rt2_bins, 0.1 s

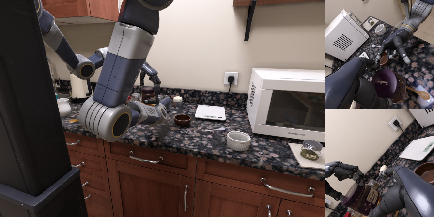R 493 -56 136, 64 77 -9, 77 -64 0, 96, tips 15 -12 123, 24 105 124, 6 106 125, -10 40 66, -22 39 60. L 543 7 181, 0 2 -100, 13 99 2, 67, tips 15 -7 125, 24 -89 125, 7 -87 125, -10 -43 56, -22 -42 51. Base. Camera -318 -388 409, 88 32 -35, 34 -94 -1

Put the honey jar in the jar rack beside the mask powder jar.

0 128 128 118 128 128 128 0 128 128 128 128 128 128 128 128 128 128 128 128 128 128 128 127 128 119 128 128 128 118 128 128 128 128 128 128 128 128 128 128 128 128 128 128 128 128 128 128
